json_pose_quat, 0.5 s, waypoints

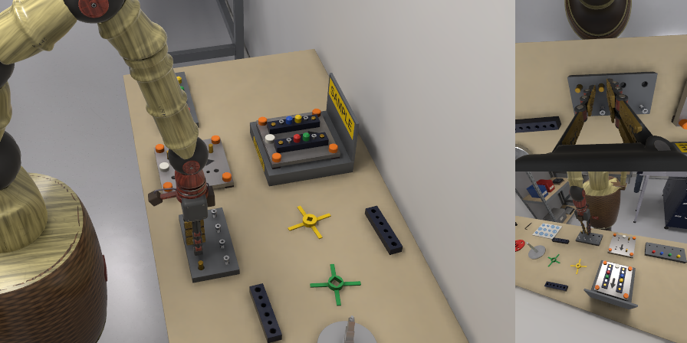R 416 5 51, 0 0 -100, 0 100 0, 24. Base. Camera 308 -1055 1298, 17 70 -69, 97 -23 0
{"arm": {"position": [0.416, 0.005, 0.051], "rotation": [0.002, -0.002, 1.000, 0.001], "gripper": 0.024}, "base": [0.000, 0.000, 0.000]}

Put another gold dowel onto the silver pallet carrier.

{"arm": {"position": [0.414, 0.005, 0.047], "rotation": [0.003, -0.005, 1.000, 0.005], "gripper": 0.000}, "base": [0.000, 0.000, 0.001]}
